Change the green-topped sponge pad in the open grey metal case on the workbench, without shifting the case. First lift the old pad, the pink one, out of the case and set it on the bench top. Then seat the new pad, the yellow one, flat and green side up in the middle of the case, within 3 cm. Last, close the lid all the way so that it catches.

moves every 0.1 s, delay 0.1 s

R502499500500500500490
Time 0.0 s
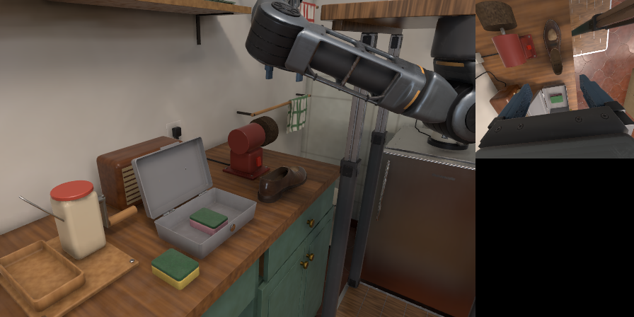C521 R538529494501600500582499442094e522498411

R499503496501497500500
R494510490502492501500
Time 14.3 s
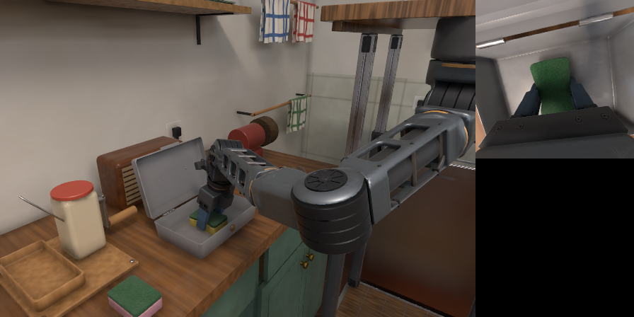C521 R481622435476595517558500582056e537557346

hold
hold
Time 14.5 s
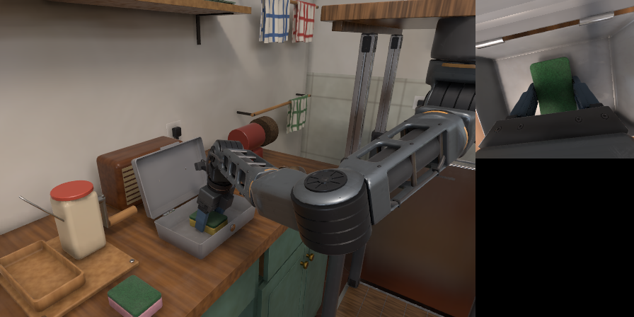C521 R481622435476595517558500582071e537557346

hold
hold
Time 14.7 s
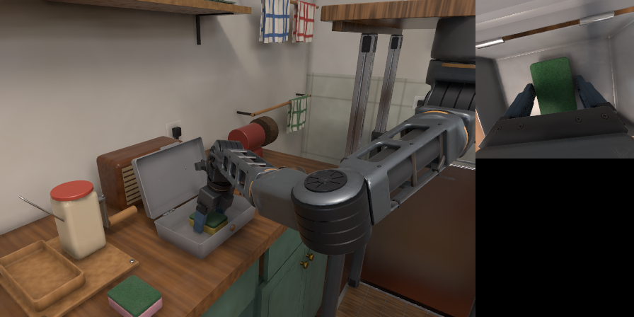C521 R481622435476595517558500582081e537557346

hold
R501487500498504500500
R501476500497509501473
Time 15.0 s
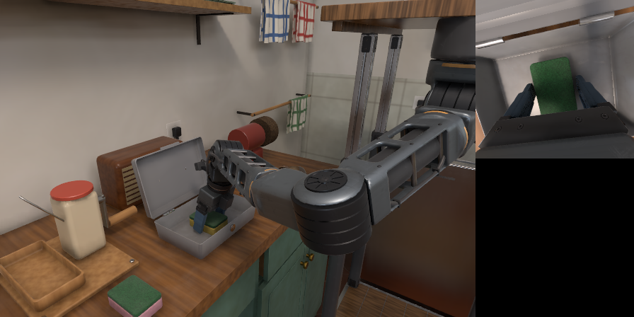C521 R481622435476596517558500581081e537557346

R500468501497513501500
R499465502496516501500
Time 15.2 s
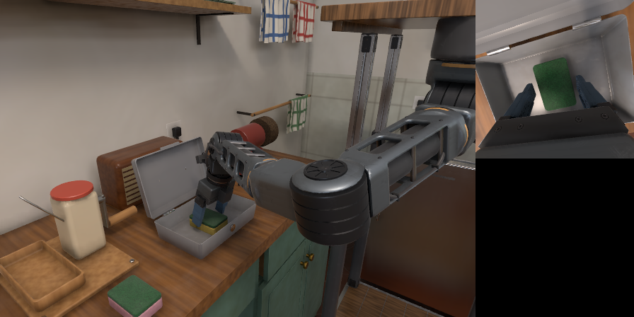C521 R481614435477596517567503574081e536551346

R497465503496517502500
R496468504496517501500
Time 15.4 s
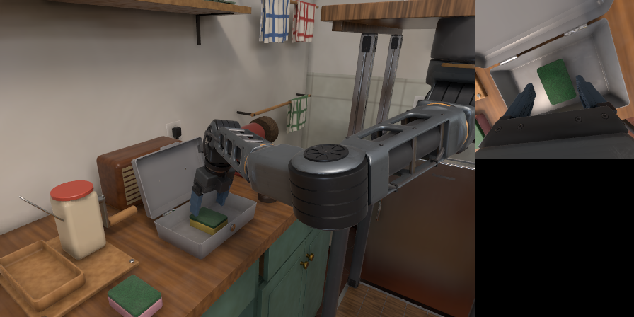C521 R481608436478596517574506567077e535547346

R495471505496517501500
R494472506496517502500
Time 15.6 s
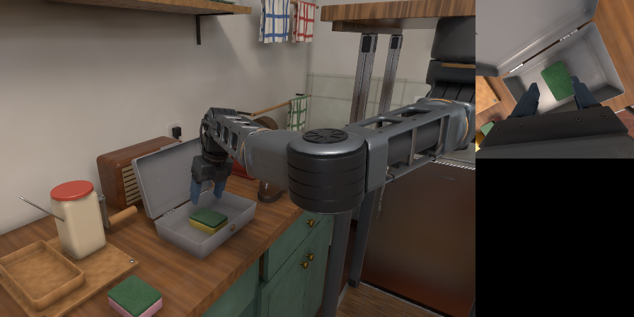C521 R480601437479596517582508556059e534542347

R493472506496517502500
R493472506496517501500
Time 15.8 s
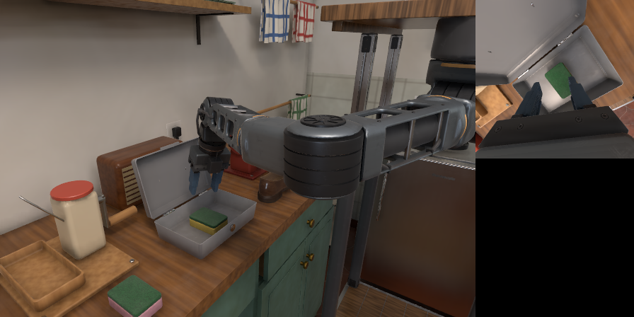C521 R478595438480596517589511545054e532537348

R493472505496517501500
R494472505496517502500
